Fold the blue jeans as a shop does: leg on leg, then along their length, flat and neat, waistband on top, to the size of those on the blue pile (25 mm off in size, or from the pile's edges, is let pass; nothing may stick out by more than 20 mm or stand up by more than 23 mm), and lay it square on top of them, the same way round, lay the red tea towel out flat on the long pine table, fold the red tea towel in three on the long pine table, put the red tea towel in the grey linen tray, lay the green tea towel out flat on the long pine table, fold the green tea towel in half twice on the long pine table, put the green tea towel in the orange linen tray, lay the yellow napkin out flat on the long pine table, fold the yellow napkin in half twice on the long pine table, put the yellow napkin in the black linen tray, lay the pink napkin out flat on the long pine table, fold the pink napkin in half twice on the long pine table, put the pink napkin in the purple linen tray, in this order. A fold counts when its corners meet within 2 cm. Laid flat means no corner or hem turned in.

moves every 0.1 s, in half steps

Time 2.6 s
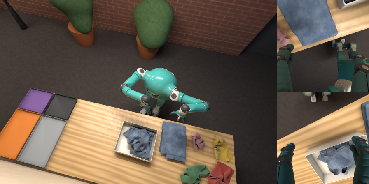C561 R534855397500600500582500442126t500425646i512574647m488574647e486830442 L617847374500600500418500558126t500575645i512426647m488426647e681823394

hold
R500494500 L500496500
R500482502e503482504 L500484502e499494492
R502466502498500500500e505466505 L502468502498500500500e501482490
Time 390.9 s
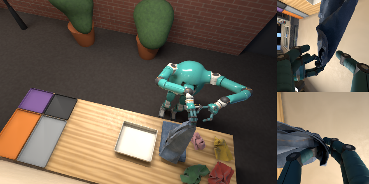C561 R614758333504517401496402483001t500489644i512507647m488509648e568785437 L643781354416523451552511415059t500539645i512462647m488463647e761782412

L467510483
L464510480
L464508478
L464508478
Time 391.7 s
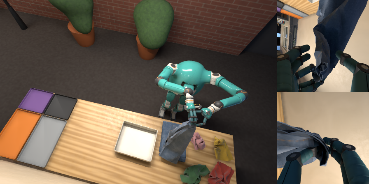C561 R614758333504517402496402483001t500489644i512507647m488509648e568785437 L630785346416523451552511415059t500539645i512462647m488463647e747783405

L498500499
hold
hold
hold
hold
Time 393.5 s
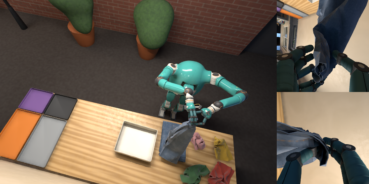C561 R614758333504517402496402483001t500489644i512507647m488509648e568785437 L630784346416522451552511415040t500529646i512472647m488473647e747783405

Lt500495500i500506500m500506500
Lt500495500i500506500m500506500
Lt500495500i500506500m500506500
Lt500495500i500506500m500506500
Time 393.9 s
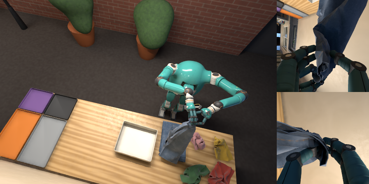C561 R614758333504517402496402483001t500489644i512507647m488509648e568785437 L630784346416522451552511415027t500523646i512479647m488480647e747783405

Lt500495500i500506500m500506500
Lt500495500i500506500m500506500
Lt500495500i500506500m500506500
Lt500495500i500506500m500506500
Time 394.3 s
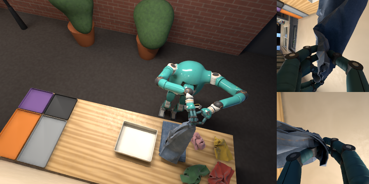C561 R614758333504517402496402483001t500489644i512507647m488509648e568785437 L630784346416522451552511415015t500518646i512485647m488486647e747783405

Lt500495500i500506500m500506500
Lt500495500i500506500m500507500
Lt500495500i500506499m500507499
Lt500494499i500507499m500507499
Lt500493499i500507499m500507499
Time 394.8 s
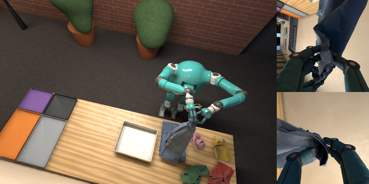C561 R614758333504517402496402483001t500489644i512507647m488509648e568785437 L630784346416522451552511415005t500514646i512492647m488493648e747783405

Lt500498499m500507499
Li500507499m500503499
Lt500492497i500506498m500507497
Lt500481492i500512494m500514493
Lt500472486i500519489m500521489
Lt500470483i500521487m500523487
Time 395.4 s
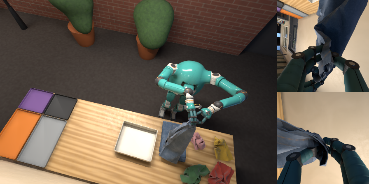C561 R614758333504517402496402483001t500489644i512507647m488509648e568785437 L630784346416522451552511415001t500513646i512495647m488495647e747783405

Li500521488
hold
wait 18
L502498500498500499500
R500498502502500500500 L502494500495500495500
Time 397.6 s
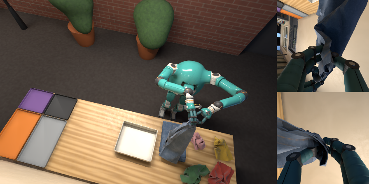C561 R614758333504517402496402483001t500489644i512507647m488509648e568785437 L630784346416522451552510415001t500513646i512495647m488495647e747783405

L505490497492500492500
R500498502502500500500 L509488494488502486500
R499498502504500499500 L512486491486502483500
R501498504506500499500 L512484489483502481500
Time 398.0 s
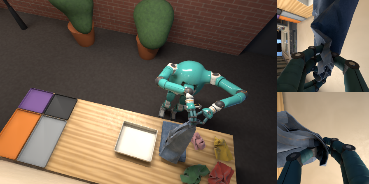C561 R614758333504519402496402481001t500489644i512507647m488509648e568785437 L632782344418526450552498414001t500513646i512495647m488495647e746781405

R501498504505500497500 L512482489481502480500
R501500504503500497500 L512480489481504480500
R501500504504500499500 L511478487481504482500
R500498502504500499500 L511480487481502482500
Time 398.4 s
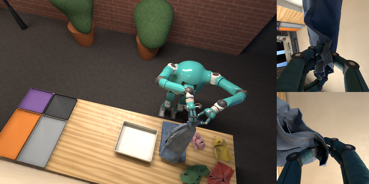C561 R614758333504523403495403477001t500489644i512507647m488509648e569784437 L634778342420531448548479415000t500513646i512495647m488495647e745780406

R500498502506500499500 L512482489481502480500
R500498502506500499500 L512480489481502480500
R501498504504500499500 L509480487481502480500
R500498502504500499500 L510482489481502480500
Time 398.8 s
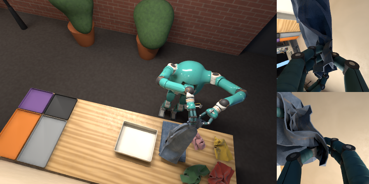C561 R614758334504526404494404473001t500489645i512507647m488509648e570783437 L637774339425535444542460418000t500513646i512495647m488495647e742778406

R500498502504500499500 L510484489481502480500
R501498504504500499500 L510482489481502482500
R501500504506500499500 L512482489481502482500
R499500502506500499500 L514480488481502480500
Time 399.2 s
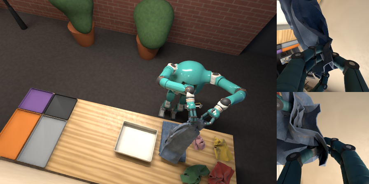C561 R614758334504530405493405470001t500489645i512507647m488508648e571782437 L639771336429538441533444424000t500513646i512495647m488496647e740776407

R500498502503500497500 L512480489481502480500
R500498502503500497500 L510482491483502479500
R501498504504500499500 L510482491483504479500
R501498504504500499500 L513480493481504480500
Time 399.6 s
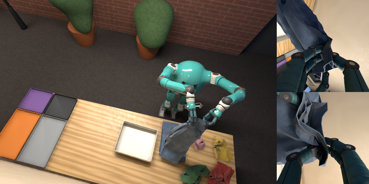C561 R614759334505533406492406467001t500489645i512507647m488508648e572781437 L642767334434540437521430432000t500512646i512495647m488496647e738774407

R501498504506500499500 L513480493481502482500
R501500504506500499500 L512482491481502482500
R500500502504500499500 L512482489481502480500
R500500500504500499500 L512482489481502480500
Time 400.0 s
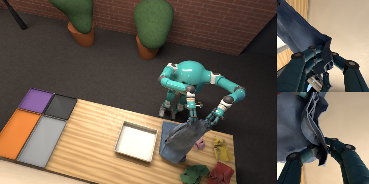C561 R614759335505536407491407463001t500489645i512507647m488508648e573780437 L645763331438541433509419443000t500512646i512495647m488496647e736772408

R500500502506500499500t500525486 L512480491481502480500
R503498503506500499500 L514482488481502482500
R501498504504500499500 L510484491482502484500
L508486492486502485500
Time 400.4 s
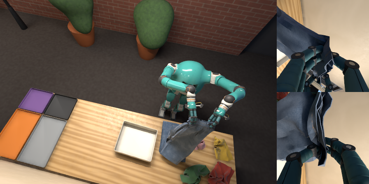C561 R615759335506540408491409460001t500489645i512507647m488508648e575779437 L647760329443540428496411454000t500512646i512495647m488496647e735771409

R499500502502500500500 L505488495489502490500
R499500502 L503492497492502494500
R500500502502500500500
L502498500
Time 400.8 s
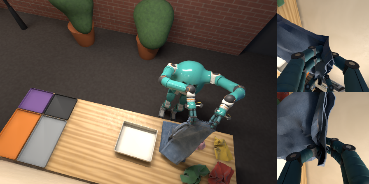C561 R615759335506541409491409459001t500489645i512507647m488508648e575779437 L648758328444539427490409459000t500512646i512494647m488496647e734770409

hold
hold
hold
hold
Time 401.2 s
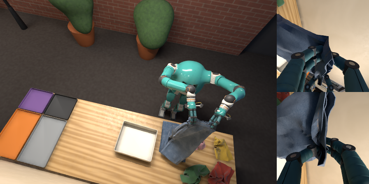C561 R615759335506541409491409459001t500489645i512507647m488508648e575779437 L648758328444539427490409459000t500512646i512494647m488496647e734770409

hold
hold
E500503
E500516
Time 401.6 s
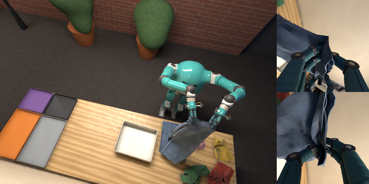C561 R615759335506541409491409459001t500489645i512507647m488508648e575779437 L648758328444539427490409459000t500512646i512494647m488496647e734770409

E500532
E500537
E500527
hold
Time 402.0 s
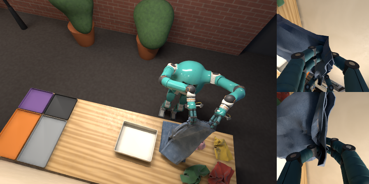C561 R615759335506541409491409459001t500489645i512507647m488508648e575779437 L648758328444539427490409459000t500512646i512494647m488496647e734770409

hold
hold
hold
hold
hold
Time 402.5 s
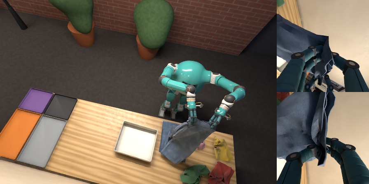C561 R615759335506541409491409459001t500489645i512507647m488508648e575779437 L648758328444539427490409459000t500512646i512494647m488496647e734770409

R501502506 L501502506
R503506512502500500500 L503506512
R503512520 L504512518501500498500
R505516528504500499500 L506518525504500499500
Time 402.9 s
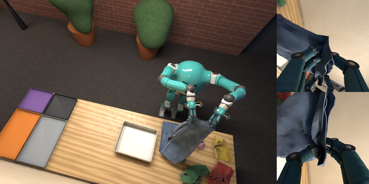C561 R615761338506542409490410458001t500489645i512507647m488508648e573780437 L649760330445540427490410458000t500512646i512494647m488496647e736770410

R506522532506500499500 L506522532506500499500e526494512
R506524535506500499500 L508524533506500499500
R507526537506500499500 L506524535506500499500
R505530536508500498500 L509528537506500499500
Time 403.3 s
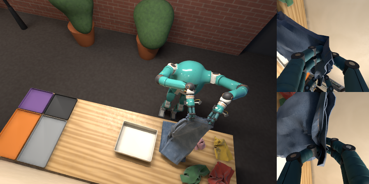C561 R617767346506546411489412454001t500489645i512507647m488508648e568781440 L650766338445544429490412454000t500512646i512495647m488496647e742769412

R506528535508500498500 L509528537506500499500
R506526535506500499500 L508530535506500499500
R506528535506500499500 L508530535505500497500
R505530536508500498500 L509530537507500496500
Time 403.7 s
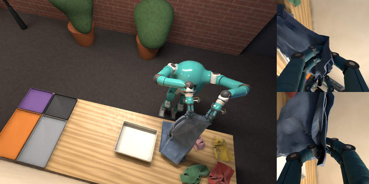C561 R618774353506550413488414450001t500489645i512507647m488508648e563783442 L652773345446547431488414450000t500512646i512495647m488496647e747770414

R507530537508500498500 L509528537508500498500
R507528537506500499500 L509528537506500499500t500472484
R509528537506500499500 L508530535506500499500
R510530535508500498500 L508530535506500499500
